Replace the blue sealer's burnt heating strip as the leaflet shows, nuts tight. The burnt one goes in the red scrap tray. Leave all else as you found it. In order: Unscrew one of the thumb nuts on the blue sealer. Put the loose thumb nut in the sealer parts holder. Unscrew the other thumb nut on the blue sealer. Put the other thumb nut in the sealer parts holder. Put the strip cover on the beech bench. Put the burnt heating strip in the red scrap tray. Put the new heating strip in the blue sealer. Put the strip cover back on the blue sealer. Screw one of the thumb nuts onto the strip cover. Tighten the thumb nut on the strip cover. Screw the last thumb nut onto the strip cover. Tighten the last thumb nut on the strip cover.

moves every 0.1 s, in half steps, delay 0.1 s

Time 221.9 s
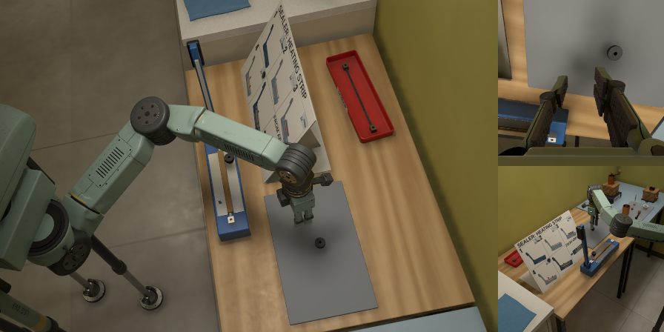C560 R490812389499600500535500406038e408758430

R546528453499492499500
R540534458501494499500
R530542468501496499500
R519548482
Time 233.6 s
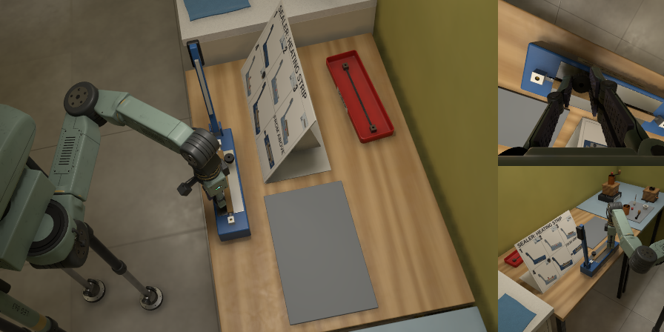C560 R436816407500600500455500589024e359768453

R499504501500596500500e499494499
R500504503500584500500
R500504500500566500500
R500504500500548500500
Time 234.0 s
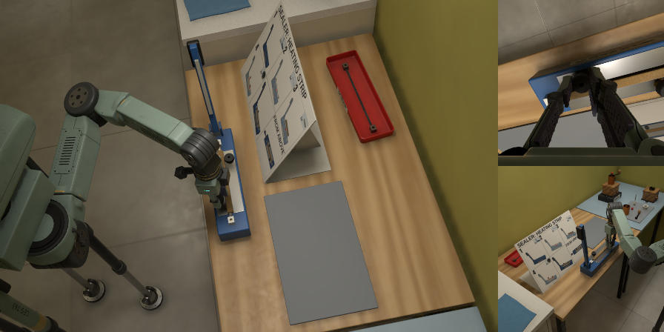C560 R436816407500600500518500598024e360769453

R500504500500528500500
hold
hold
R500504500500500500514
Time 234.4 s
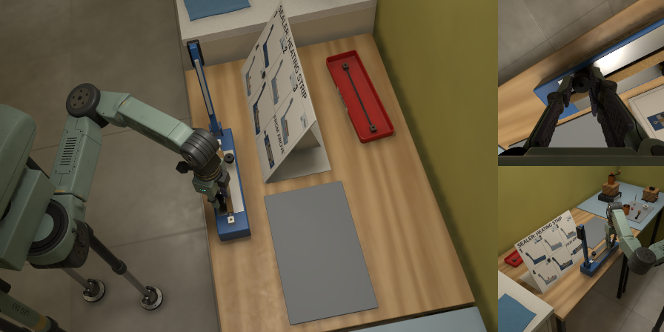C560 R436816407500600500534500594024e360770454

R501504501500500500506
R500502503
hold
R500498500500500500508
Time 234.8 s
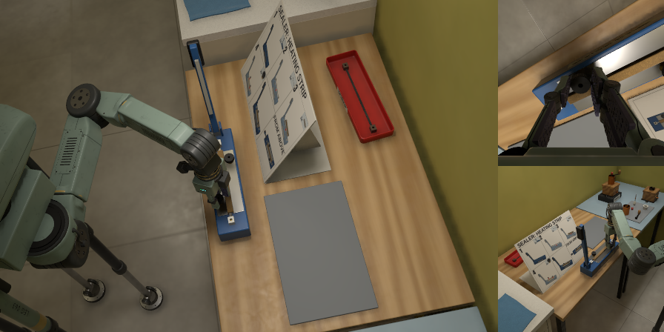C560 R436816407500600500534500594030e360771454

hold
R500500500
hold
hold
